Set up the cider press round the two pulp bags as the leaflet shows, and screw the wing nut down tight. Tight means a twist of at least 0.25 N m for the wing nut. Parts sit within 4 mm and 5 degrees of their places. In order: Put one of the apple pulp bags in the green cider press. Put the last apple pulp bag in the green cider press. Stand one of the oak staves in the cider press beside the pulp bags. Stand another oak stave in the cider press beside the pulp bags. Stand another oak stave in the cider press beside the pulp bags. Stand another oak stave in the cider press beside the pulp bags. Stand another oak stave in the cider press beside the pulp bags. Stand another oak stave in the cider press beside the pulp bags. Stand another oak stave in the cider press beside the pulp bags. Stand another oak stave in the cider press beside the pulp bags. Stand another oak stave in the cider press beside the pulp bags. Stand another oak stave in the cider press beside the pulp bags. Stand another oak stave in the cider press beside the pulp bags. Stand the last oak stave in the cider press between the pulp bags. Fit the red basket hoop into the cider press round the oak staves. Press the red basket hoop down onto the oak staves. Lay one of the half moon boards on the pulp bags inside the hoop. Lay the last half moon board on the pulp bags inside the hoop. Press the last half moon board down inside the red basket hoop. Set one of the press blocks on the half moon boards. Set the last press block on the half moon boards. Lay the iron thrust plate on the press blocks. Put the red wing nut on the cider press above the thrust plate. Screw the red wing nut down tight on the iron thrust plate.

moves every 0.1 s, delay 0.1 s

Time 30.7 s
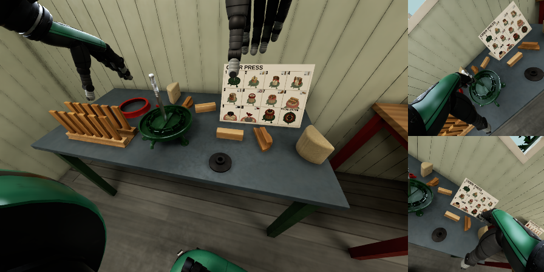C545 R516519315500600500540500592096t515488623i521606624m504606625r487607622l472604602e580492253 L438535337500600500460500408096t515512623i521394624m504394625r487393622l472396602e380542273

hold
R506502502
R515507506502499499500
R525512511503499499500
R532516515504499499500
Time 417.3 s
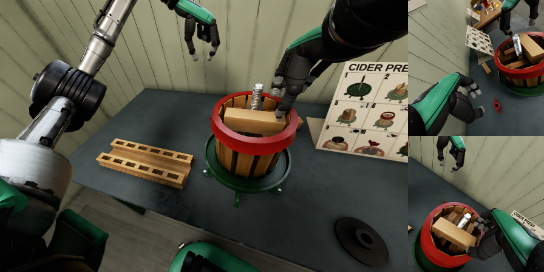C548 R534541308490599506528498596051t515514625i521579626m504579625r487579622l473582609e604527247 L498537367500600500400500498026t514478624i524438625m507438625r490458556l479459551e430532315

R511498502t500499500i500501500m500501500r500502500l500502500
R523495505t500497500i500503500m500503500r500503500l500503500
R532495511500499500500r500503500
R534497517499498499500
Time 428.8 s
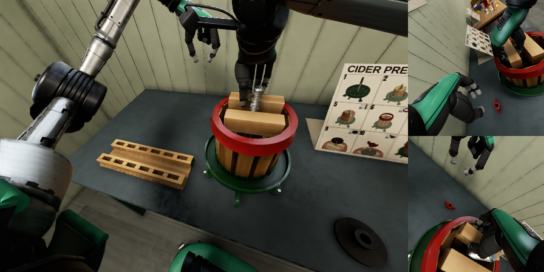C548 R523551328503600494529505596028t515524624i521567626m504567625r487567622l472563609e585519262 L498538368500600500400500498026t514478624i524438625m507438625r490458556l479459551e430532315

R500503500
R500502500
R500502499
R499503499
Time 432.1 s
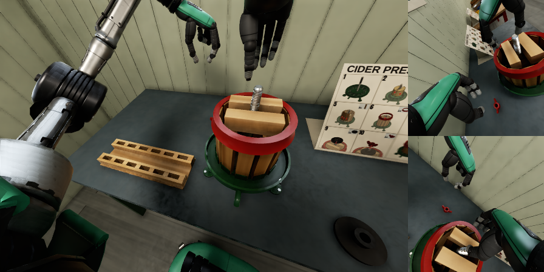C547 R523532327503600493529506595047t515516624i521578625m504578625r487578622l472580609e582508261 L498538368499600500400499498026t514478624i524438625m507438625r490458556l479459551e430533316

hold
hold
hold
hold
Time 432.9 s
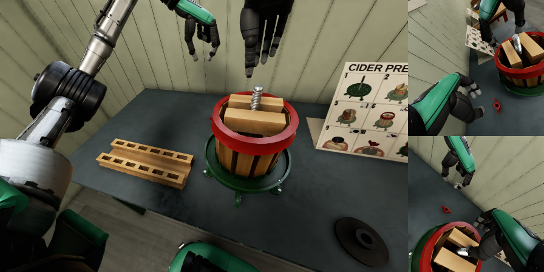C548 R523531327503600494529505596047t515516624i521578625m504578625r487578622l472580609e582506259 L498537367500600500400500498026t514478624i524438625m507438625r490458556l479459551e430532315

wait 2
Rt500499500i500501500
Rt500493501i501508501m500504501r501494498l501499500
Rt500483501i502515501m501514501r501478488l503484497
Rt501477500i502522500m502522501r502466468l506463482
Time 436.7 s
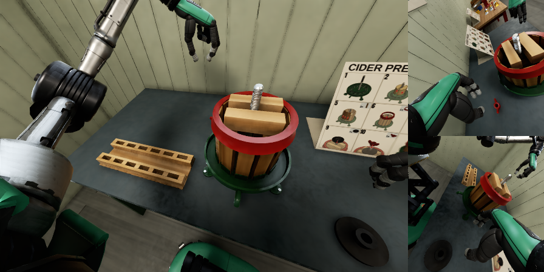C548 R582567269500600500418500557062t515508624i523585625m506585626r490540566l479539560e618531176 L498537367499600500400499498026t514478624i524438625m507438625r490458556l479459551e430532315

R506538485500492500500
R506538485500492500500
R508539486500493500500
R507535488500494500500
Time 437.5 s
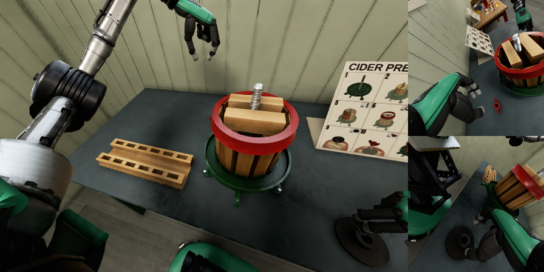C548 R587595258500600500408500540062t515508624i523585625m506585626r490540566l479539560e616529171 L498537367500600500400500498026t514478624i524438625m507438625r490458556l479459551e430532315

R500500500
hold
R500503500
R500509500
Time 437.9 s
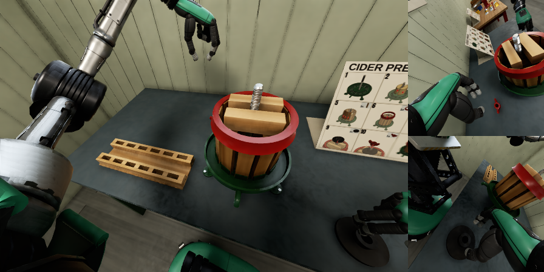C548 R587596258500600500408500540062t515508624i523585625m506585626r490540566l479539560e616529171 L498537367500600500400500498026t514478624i524438625m507438625r490458556l479459551e430532315

R501516500
R501521501
R500521501
R500519500
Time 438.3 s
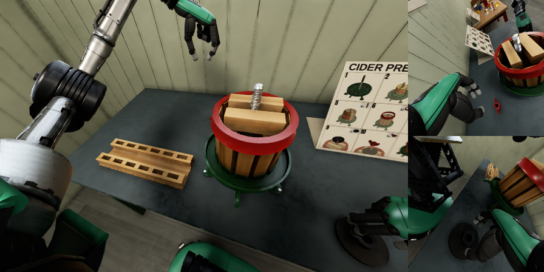C548 R588604259500600500408500540062t515508624i523585625m506585626r490540566l479539560e616531172 L498537367500600500400500498026t514478624i524438625m507438625r490458556l479459551e430532315

R500514500
R500510499
R500507500
R500504500
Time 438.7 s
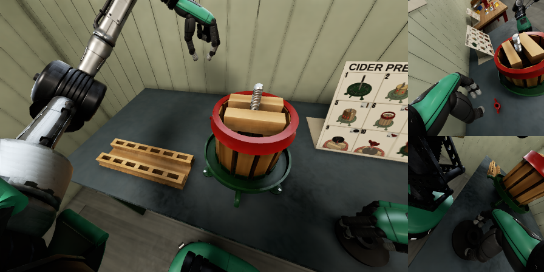C548 R588609258500600500408500540062t515508624i523585625m506585626r490540566l479539560e617533174 L498537367500600500400500498026t514478624i524438625m507438625r490458556l479459551e430532315

R500502500
R500501500
hold
hold
hold
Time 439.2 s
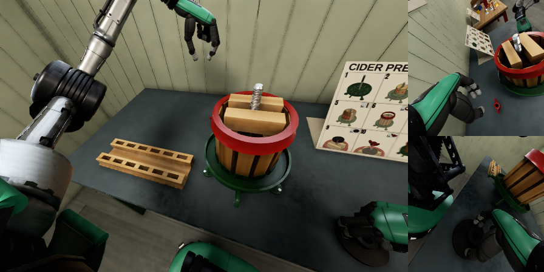C548 R588611259500600500408500540062t515508624i523585625m506585626r490540566l479539560e617533175 L498537367500600500400500498026t514478624i524438625m507438625r490458556l479459551e430532315

hold
R500499500
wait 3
Rt500506500i500495500m500495500
hold
R500500499t500506500i500495500m500495500
Rt500504500i500495500m500495500
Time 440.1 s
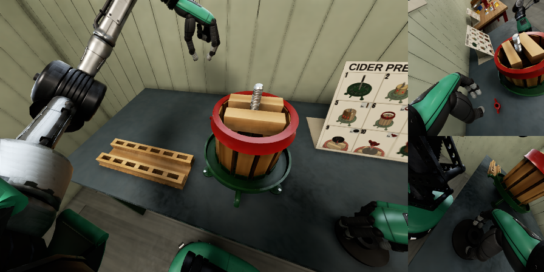C548 R588610259500600500408500540053t515513624i523581625m506581626r490540566l479539560e617533175 L498537367500600500400500498026t514478624i524438625m507438625r490458556l479459551e430532315

Rt500504500i500495500m500495500
Rt500504500i500495500m500495500
Rt500504500i500495500m500495500
Rt500504500i500495500m500495500
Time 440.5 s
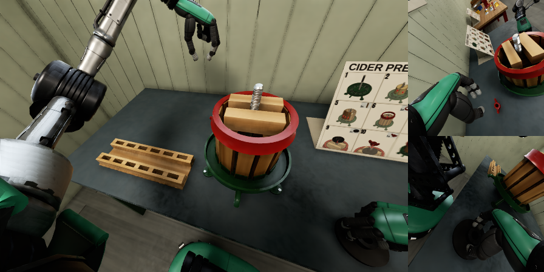C548 R588610259500600500408500540042t515518624i523575626m506575626r490540566l479539560e617533174 L498537367500600500400500498026t514478624i524438625m507438625r490458556l479459551e430532315

Rt500504500i500495500m500494500
Rt500504500i500495500m500494500
Rt500499500i500499500m500494500
Rt500506499i500496499m500497499r500500499
Rt501521495i499490497m500491496r500500497l500500498
Rt503533489i498484495m499486493l501500497
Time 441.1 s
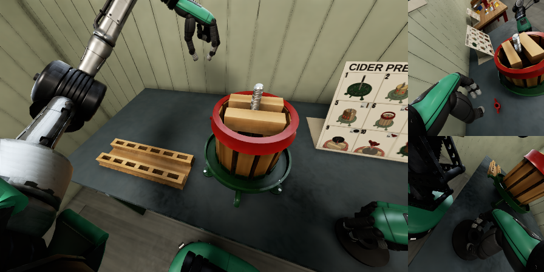C548 R588610259500600500408500540034t515520624i524569625m506569626r490540566l479539560e617533174 L498537367500600500400500498026t514478624i524438625m507438625r490458556l479459551e430532315

Rt503535488i498483495m499484493r500500497
Ri498482495m500483494r500500497l501501497
Rr500500497
R500497500r500500497l500500498
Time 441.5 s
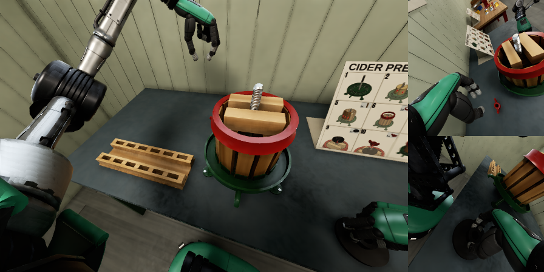C548 R588610259500600500408500540031t515523624i524569625m506569625r490540562l479539556e617533174 L498537367500600500400500498026t514478624i524438625m507438625r490458556l479459551e430532315

R500493499r500500497l500500498
R499488499
R499482500t504534488m499483493r500501497l500501498
R499474501
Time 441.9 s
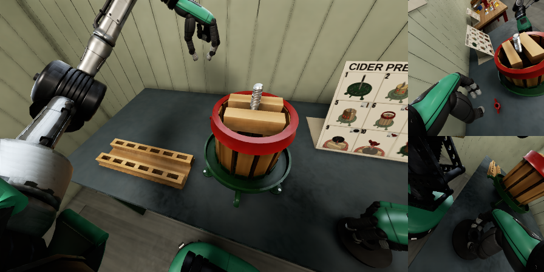C548 R587608258500600500408500540031t515522624i525568625m507569625r490540559l479540554e617532173 L498537367499600500400499498026t514478624i524438625m507438625r490458556l479459551e429532315

R500472501
R500482500r499501499l500501499
R500493500
hold
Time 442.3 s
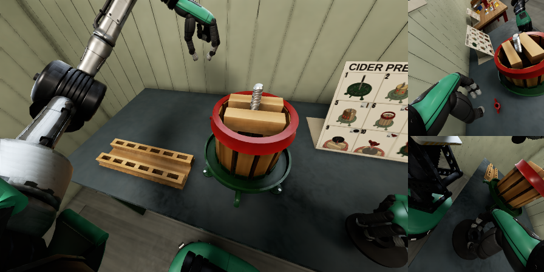C548 R588599259500600500408500540031t515522624i525568625m506569625r490541557l478541552e616530172 L498537367500600500400500498026t514478624i524438625m507438625r490458556l479459551e430532315

Rr500502499l500501499
R499496500
R498488501
R497478502
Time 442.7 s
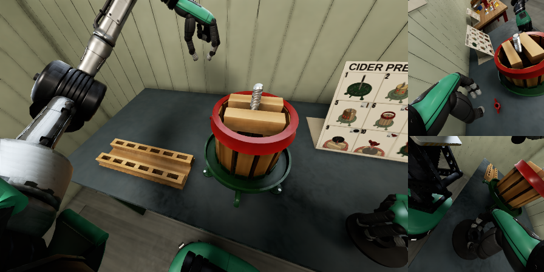C548 R588599259500600500408500540031t515522624i525568625m506569625r490543556l478542551e616530172 L498537367499600500400499498026t514478624i524438625m507438625r490458556l479459551e430532315

R496469503
R495464504
R493463507
R491463510500501500500
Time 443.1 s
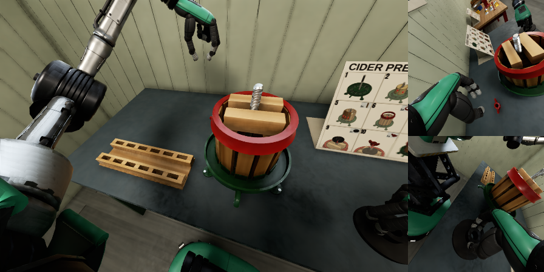C548 R586588260500600500408500540031t515522624i525568625m506569625r490543556l478542551e616529171 L498537367499600500400499498026t514478624i524438625m507438625r490458556l479459551e430532315

R488463512500502500500t505535487i496482494
R486464514500502500500
R485466516500503500500
R485467517500504501500
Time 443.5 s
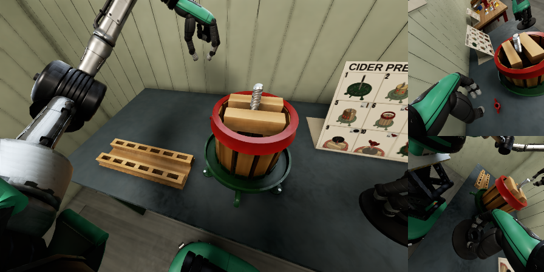C548 R581572265500600500409500542031t517522624i524569625m506568625r490543556l478542551e618531176 L498537367499600500400499498026t514478624i524438625m507438625r490458556l479459551e430532315

R484466516500503501500
R484466514499503500500
R483466514499503500500t502535487e504501530
R484465515500503500500
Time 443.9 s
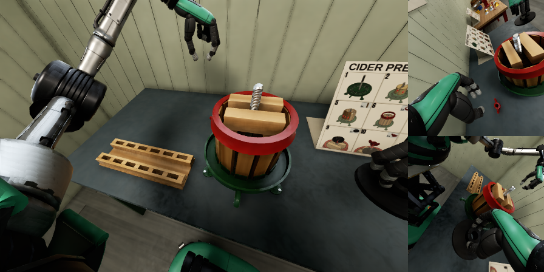C548 R575558272500600499412500547031t518522624i523569625m506568625r490543556l478542551e621535188 L498537367499600500400499498026t514478624i524438625m507438625r490458556l479459551e430532315

R484465516500503500500
R483468516500503500500
R483467516501504500500
R483467515500504500500
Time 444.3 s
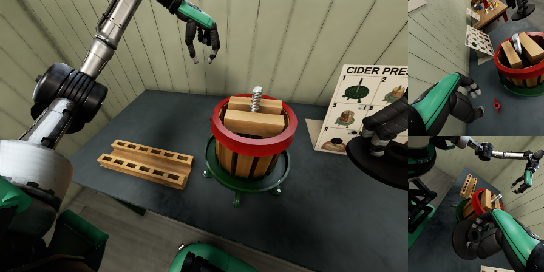C547 R568546280500600499414500551031t517522624i523569625m506568625r490543556l478542551e622536204 L498538368499600500400499498026t514478624i524438625m507438625r490458556l479459551e430533316

R482469515500503500500t501535487e495487532
R480473516500504500500
R478480519500505500500
R476486522501505500500
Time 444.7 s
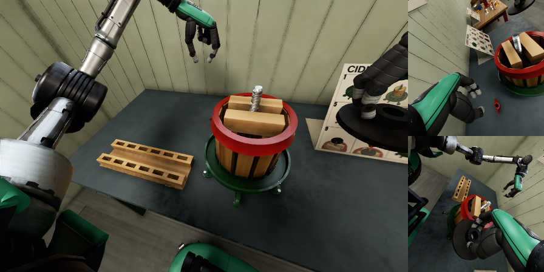C548 R560533287500600498417501556031t516522624i523568625m506568625r490543556l478542551e619530218 L498538368499600500400499498026t514478624i524438625m507438625r490458556l479459551e430532315

R474490525501505500500
R472492526501506500500
R471493525501506500500
R471493524501506500500e485488525
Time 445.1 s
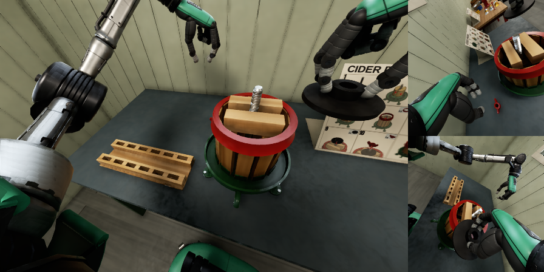C548 R549529298500600498422501562031t516522624i523568625m506568625r490543556l478542551e614527232 L498538368499600500400499498026t514478624i524438625m507438625r490458556l479459551e430532315

R471493524501506500500
R472493524500506500500
R474494522501505500500
R477498519501505500500
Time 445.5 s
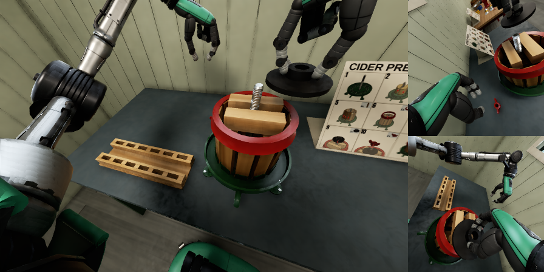C548 R535525310500600498428501570031t516522624i523568625m506568625r490543556l478542551e604520246 L498537367499600500400500498026t514478624i524438625m507438625r490458556l479459551e430532315

R481503516
R485506512
R490506508
R495503505501501500500
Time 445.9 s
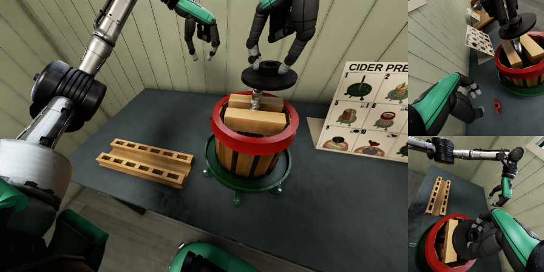C548 R528527316500600498431501572031t516522624i523568625m506568625r490543556l478542551e600519250 L498537367500600500400500498026t514478624i524438625m507438625r490458556l479459551e430532315

R498501501e501498499
hold
R500497499t501534487
hold
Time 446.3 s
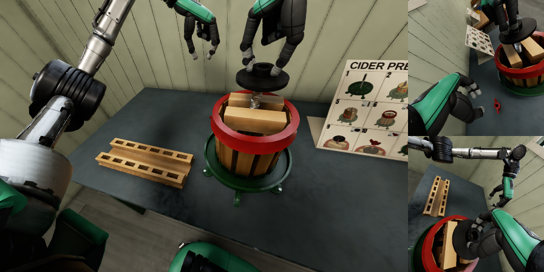C548 R527528317500600499431501573031t516522624i523568625m506568625r490543556l478542551e599518251 L498536367499600500400499498026t514478624i524438625m507438625r490458556l479459551e430532315

R500498499
R500500499501500500500
R500501500
R500502500501499500500
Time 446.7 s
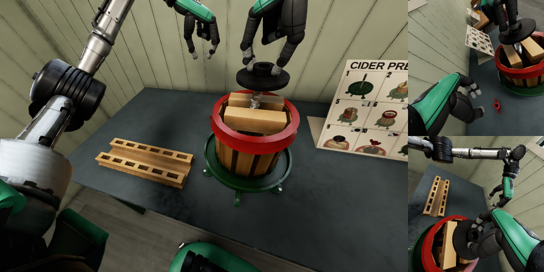C548 R527528317500600500431500573031t515523624i523568625m506569625r490543556l478542551e599519251 L498536367500600500400500498026t514478624i524438625m507438625r490458556l479459551e430532315

R500503499
R499502499501500500500
R499501499
R500501499
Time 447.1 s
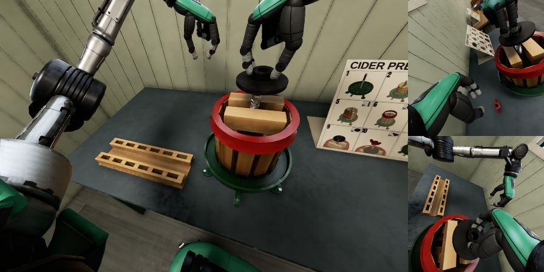C548 R527530318500600501431499572031t515523624i523568625m506569625r490543556l478542551e600520250 L498536367500600500400500498026t514478624i524438625m507438625r490458556l479459551e430532315

R500501499
R500501499
R500501499
R500501499
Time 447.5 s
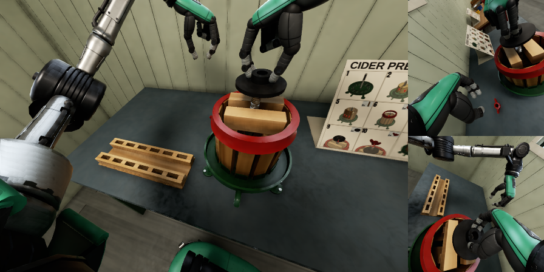C548 R527532318500600501431499572031t515523624i523568625m506569625r490543556l478542551e600521250 L498536367500600500400500498026t514478624i524438625m507438625r490458556l479459551e430532315

R500501499
R500502499t503534488
R500503499
R500503499
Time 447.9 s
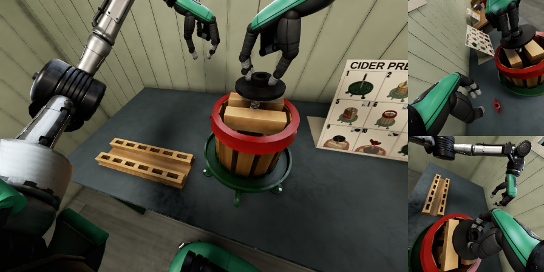C548 R527534318500600501431499572031t515523624i523568625m506569625r490543556l478542551e601522250 L498536367500600500400500498026t514478624i524438625m507438625r490458556l479459551e430532315

R500503500
R500503500
R500502499
R500502499
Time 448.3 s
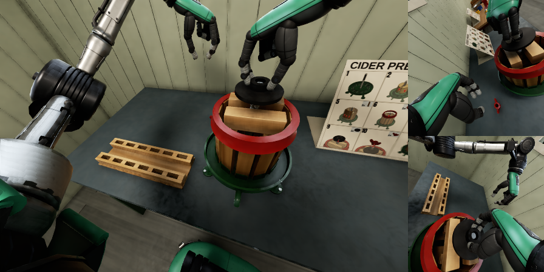C548 R527536318500600501431499572031t515522624i523568625m506568625r490543556l478542551e601523250 L498536367500600500400500498026t514478624i524438625m507438625r490458556l479459551e430532315

R500503499
R500504499
R500504500
R500503500
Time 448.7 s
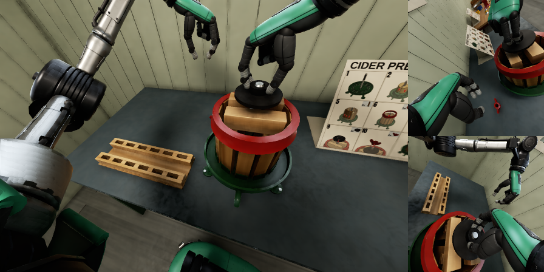C548 R527538317500600501431499572031t515523624i523568625m506569625r490543556l478542551e602524249 L498536367500600500400500498026t514478624i524438625m507438625r490458556l479459551e430532315

R500503499
R500503499
R500504499
R500504499
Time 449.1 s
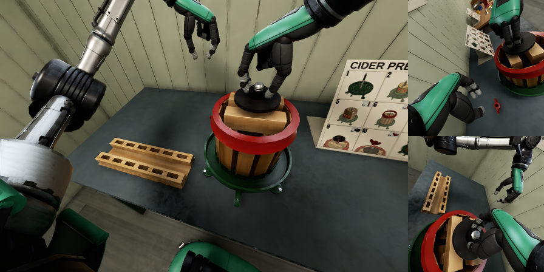C548 R526541318500600501431499572031t515523624i523568625m506569625r490543556l478542551e602525249 L498536367500600500400500498026t514478624i524438625m507438625r490458556l479459551e430532315

R500503499
R500501500
R500501500t504534488
R500501500
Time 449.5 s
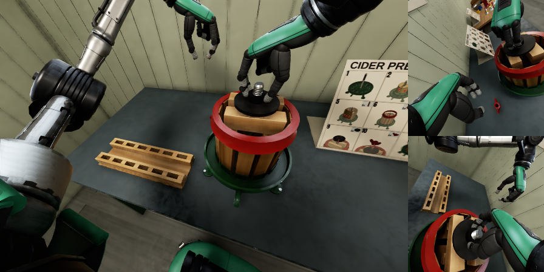C548 R526543318500600501431499572031t515523624i523568625m506569625r490543556l478542551e603527249 L498536367500600500400500498026t514478624i524438625m507438625r490458556l479459551e430532315

R500501500
R500501500
R500501499
R500498500
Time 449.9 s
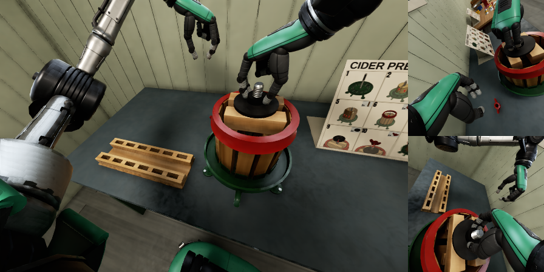C548 R526544318500600501431499572031t516522624i523568625m506568625r490543556l478542551e603527249 L498536367500600500400500498026t514478624i524438625m507438625r490458556l479459551e430532315

hold
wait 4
R500500499t502531490i498484495m500485494
Rt501515497i499493499m500493498
Rt500499500i500501500m500500501
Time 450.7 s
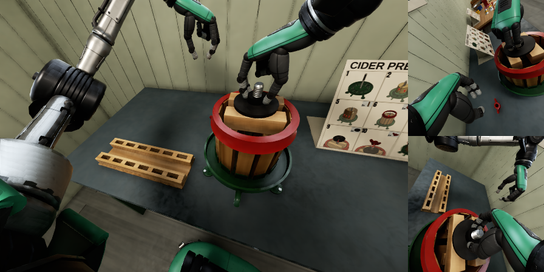C548 R527544318500600501431499572032t516522624i524569625m506569626r490543556l478542551e603527249 L498536367500600500400500498026t514478624i524438625m507438625r490458556l479459551e430532315

Rt500499500m500501500
Rt500499500i500502500m500501500
Rt500499500i500502500m500502499
Rt500497500i500503500m500503500
Rt500492500i500509500m500510499r500498504l501498503
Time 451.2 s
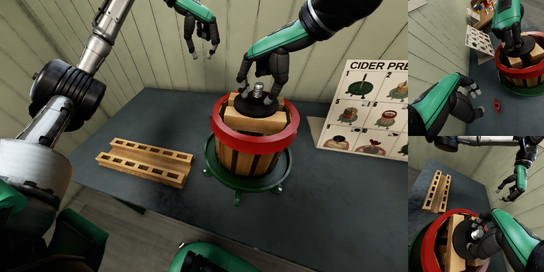C548 R527544318500600501431499572037t516520624i524572626m506571626r490543556l478542551e603527249 L498536367500600500400500498026t514478624i524438625m507438625r490458556l479459551e430532315

Rt499489500i500513500m500513500r500499503l501497504
Rt499492500i500510500r500498507l500499503
Rr500500504l501498503
R500499500t500499500m500501500r500500504l501498503
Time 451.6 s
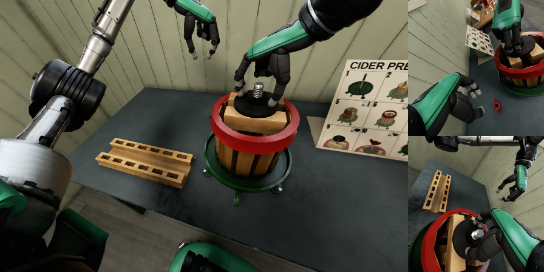C548 R526544318500600501431499572060t515509624i524584626m506584626r490541561l478540555e603527249 L498536367500600500400500498026t514478624i524438625m507438625r490458556l479459551e430532315

Rr500500502l501498503
Rr500500502l500500502
Rr500500502
R500496500l500501501
R500491499r500499501
R500484499l500500501
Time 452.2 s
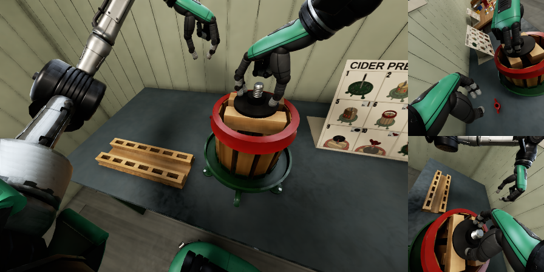C548 R527543318500600501431499572061t515509624i524584626m506585626r490541565l479539558e603527249 L498536367500600500400500498026t514478624i524438625m507438625r490458556l479459551e430532315

R500478499l500500501
R500475499
R500473500
R501481500
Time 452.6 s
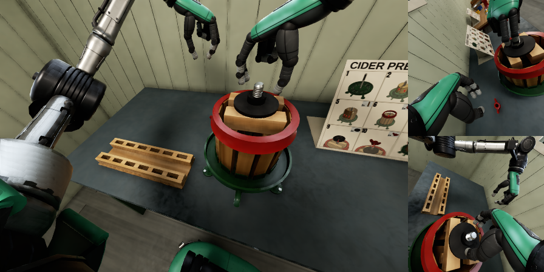C548 R527535317500600501431499572061t515509624i524584626m506585626r490540566l479539559e601523250 L498536367500600500400500498026t514478624i524438625m507438625r490458556l479459551e430532315

hold
hold
R500499500
hold
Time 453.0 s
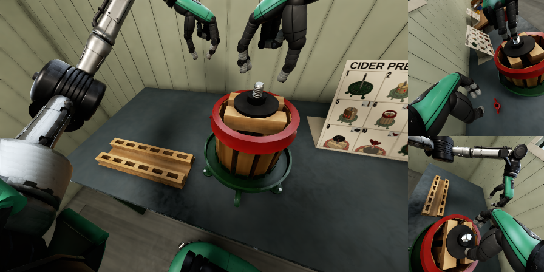C548 R527530318500600501431499572061t515509624i524584626m506585626r490540566l479539560e600521251 L498536367500600500400500498026t514478624i524438625m507438625r490458556l479459551e430532315

R501499499 L500500500500499500500t501499500i500491500m499491500r500502507l500502506
R507499498 L501503502500495500500t501505500i500486500m499486500
R514498496 L502507503500490500500t500510500i500482500m500482500
R519497496 L503509505500486500500t500511500i500487500m500487500r500500502
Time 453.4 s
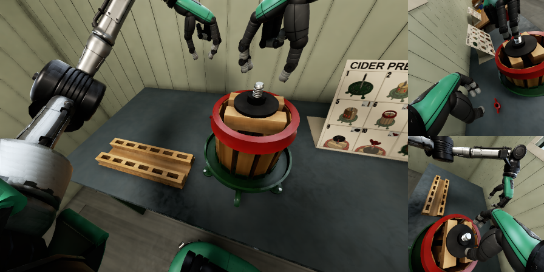C548 R528530317500600501431499572061t515509624i524584626m506585626r490540566l479539560e601521250 L498537367499600500400500495034t515479624i524430625m506430625r490460561l479461556e429532315

R522497496 L504511506500484500500r500500502l500500502
R522497496e512501487 L504512506500484500500r500500502
R522499496501499501500 L504513506500484500500r500500502l500500502
R523501496502499502500 L503513507500483500500r500500502e492504497
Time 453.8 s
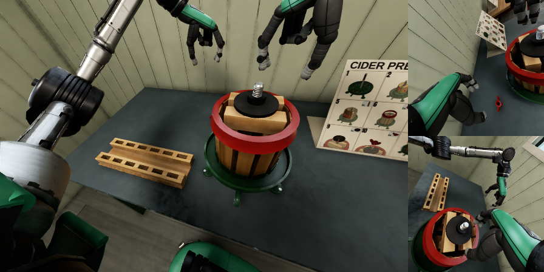C548 R537528315500600501431499572061t515509624i524584626m506585626r490540566l479539560e605522245 L500541370499600500404499472058t515489624i524417625m506417625r490460564l479461558e426535314

R523503496503499503500 L504511507501483499500
R523505496503499503500 L504512506501483500500
R523506496503499504500 L504513507500483500500
R523506497504499505500 L504513508500483500500
